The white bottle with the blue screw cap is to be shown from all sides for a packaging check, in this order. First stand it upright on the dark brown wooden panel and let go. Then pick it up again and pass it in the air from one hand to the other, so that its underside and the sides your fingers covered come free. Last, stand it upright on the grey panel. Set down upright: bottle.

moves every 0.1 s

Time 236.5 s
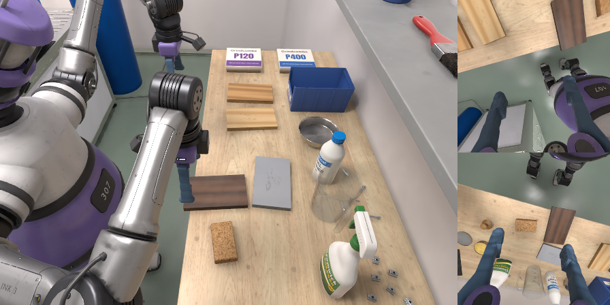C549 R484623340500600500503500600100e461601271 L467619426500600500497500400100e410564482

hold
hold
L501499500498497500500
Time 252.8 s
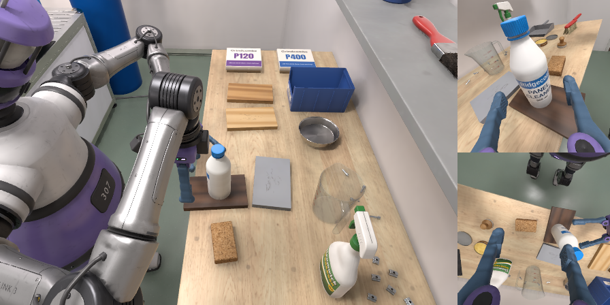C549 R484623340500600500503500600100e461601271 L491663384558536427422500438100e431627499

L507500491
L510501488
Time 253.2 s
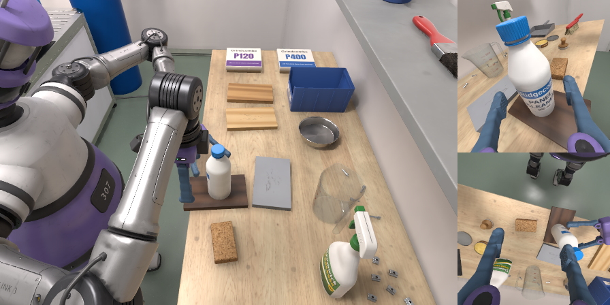C549 R484623340500600500503500600100e461601271 L495663379558536427421500438100e438628494

L512500485e518500486
L510499488e514499489
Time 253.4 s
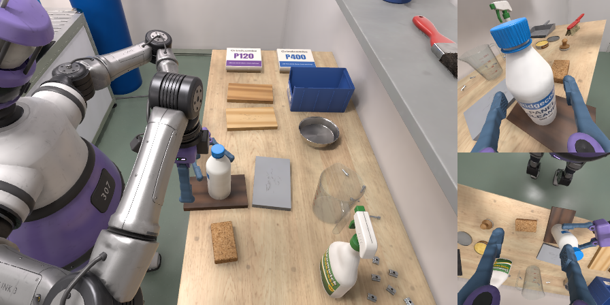C549 R484623340500600500503500600100e461601271 L498663376558536427421500438100e442628491

L508499491e510500492
L505499494e506499496
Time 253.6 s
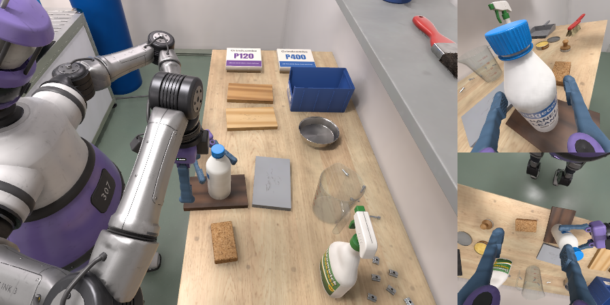C549 R484623340500600500503500600100e461601271 L500663374558536427421500438100e444628489

Le503499497
L501500499
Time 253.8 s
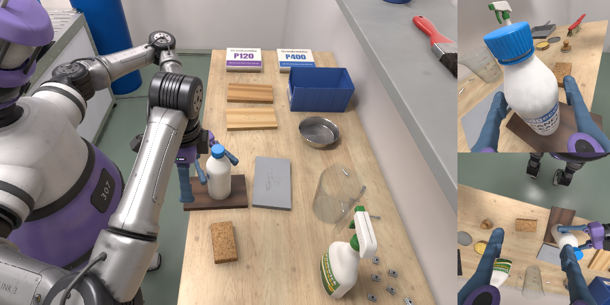C549 R484623340500600500503500600100e461601271 L500663373558536427422500438100e445628489

hold
hold
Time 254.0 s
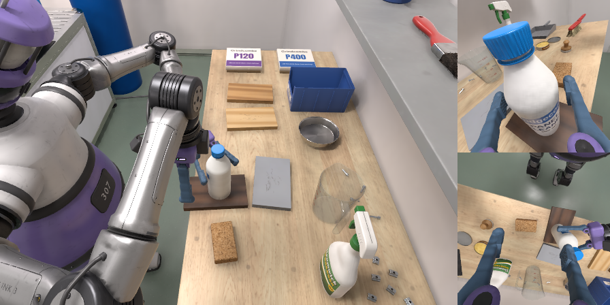C549 R484623340500600500503500600100e461601271 L501663373558536427421500438100e445628489

L499500500500500500460
L499500501500500500460
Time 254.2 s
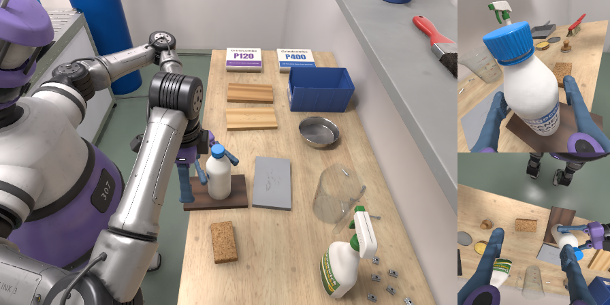C549 R484623340500600500503500600100e461601271 L500663373558536427421500438100e445628489

L500500501500500500460
L500500500500500500470
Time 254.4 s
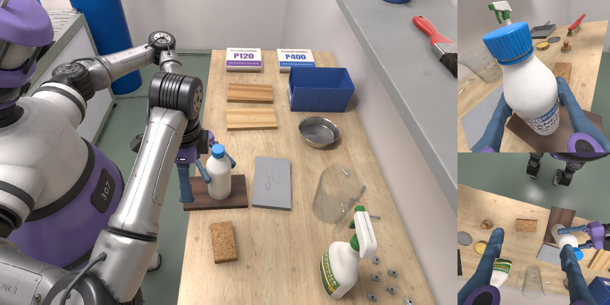C549 R484623340500600500503500600100e461601271 L500663373558536427421500438071e445628489

hold
hold
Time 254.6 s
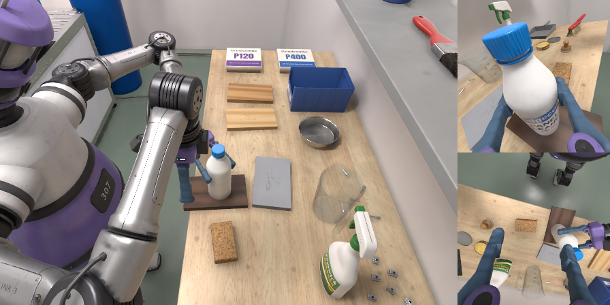C549 R484623340500600500503500600100e461601271 L500663373558536427422500438071e445628489

hold
hold
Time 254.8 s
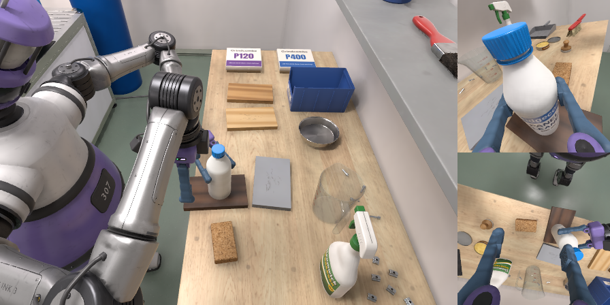C549 R484623340500600500503500600100e461601271 L500663373558536427422500438071e445628489

hold
R500501500501501501500e498495497
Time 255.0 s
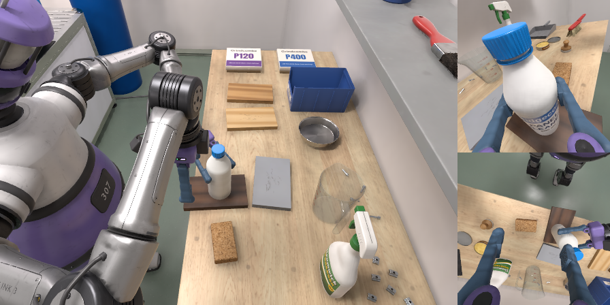C549 R484623340500600500503500600100e461601271 L500663373558536427422500438071e445628489

R501502501503504501500 L500499500
R502504502505506502500 L500497500
